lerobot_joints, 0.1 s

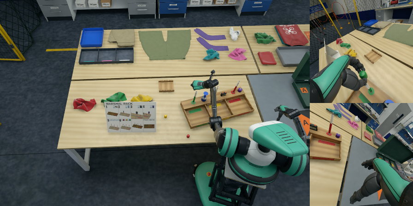R joints 50 37 -25 130 40 -114 45, 451 -168 256, 0 0 -100, 100 0 0, 96, tips 15 -12 123, 21 106 124, 4 106 125, -13 107 122, -28 104 102. L joints 53 9 21 105 140 110 -133, 503 494 295, 34 3 -94, 3 -100 -2, 19, tips 15 -29 124, 24 -64 125, 6 -63 125, -10 -41 61, -22 -40 55. Torso joints 258. Base. Camera -625 506 1725, 51 16 -84, 30 -95 0
{"right_j1.pos": 49.9, "right_j2.pos": 36.8, "right_j3.pos": -24.7, "right_j4.pos": 130.3, "right_j5.pos": 40.1, "right_j6.pos": -113.9, "right_j7.pos": 44.6, "right_grip.pos": 100, "right_thumb_x.pos": 14.9, "right_thumb_y.pos": -12.0, "right_thumb_z.pos": 123.1, "right_index_x.pos": 21.1, "right_index_y.pos": 105.6, "right_index_z.pos": 124.2, "right_middle_x.pos": 3.9, "right_middle_y.pos": 106.2, "right_middle_z.pos": 125.3, "right_ring_x.pos": -12.5, "right_ring_y.pos": 106.7, "right_ring_z.pos": 121.6, "right_little_x.pos": -28.2, "right_little_y.pos": 104.4, "right_little_z.pos": 102.2, "left_j1.pos": 52.8, "left_j2.pos": 9.3, "left_j3.pos": 20.9, "left_j4.pos": 104.6, "left_j5.pos": 140.2, "left_j6.pos": 110.5, "left_j7.pos": -133.3, "left_grip.pos": 20, "left_thumb_x.pos": 15.0, "left_thumb_y.pos": -29.4, "left_thumb_z.pos": 124.2, "left_index_x.pos": 23.5, "left_index_y.pos": -63.8, "left_index_z.pos": 125.0, "left_middle_x.pos": 6.2, "left_middle_y.pos": -63.2, "left_middle_z.pos": 125.4, "left_ring_x.pos": -9.9, "left_ring_y.pos": -41.3, "left_ring_z.pos": 61.1, "left_little_x.pos": -21.6, "left_little_y.pos": -40.1, "left_little_z.pos": 55.0, "t1.pos": 258.4, "forward.pos": 0.0, "left.pos": 0.0, "turn_left.pos": 0.0}

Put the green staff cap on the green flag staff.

{"right_j1.pos": 49.8, "right_j2.pos": 36.8, "right_j3.pos": -24.7, "right_j4.pos": 130.3, "right_j5.pos": 40.0, "right_j6.pos": -113.9, "right_j7.pos": 44.6, "right_grip.pos": 100, "right_thumb_x.pos": 14.9, "right_thumb_y.pos": -11.9, "right_thumb_z.pos": 123.1, "right_index_x.pos": 21.1, "right_index_y.pos": 105.6, "right_index_z.pos": 124.3, "right_middle_x.pos": 3.9, "right_middle_y.pos": 106.2, "right_middle_z.pos": 125.3, "right_ring_x.pos": -12.6, "right_ring_y.pos": 106.7, "right_ring_z.pos": 121.6, "right_little_x.pos": -28.2, "right_little_y.pos": 104.3, "right_little_z.pos": 102.2, "left_j1.pos": 50.8, "left_j2.pos": 8.6, "left_j3.pos": 20.7, "left_j4.pos": 106.7, "left_j5.pos": 140.7, "left_j6.pos": 112.0, "left_j7.pos": -135.4, "left_grip.pos": 4, "left_thumb_x.pos": 15.7, "left_thumb_y.pos": -38.0, "left_thumb_z.pos": 122.3, "left_index_x.pos": 22.8, "left_index_y.pos": -60.2, "left_index_z.pos": 124.1, "left_middle_x.pos": 5.7, "left_middle_y.pos": -59.6, "left_middle_z.pos": 124.3, "left_ring_x.pos": -9.9, "left_ring_y.pos": -41.6, "left_ring_z.pos": 58.1, "left_little_x.pos": -21.5, "left_little_y.pos": -40.6, "left_little_z.pos": 53.9, "t1.pos": 258.5, "forward.pos": 0.0, "left.pos": -0.1, "turn_left.pos": 0.0}
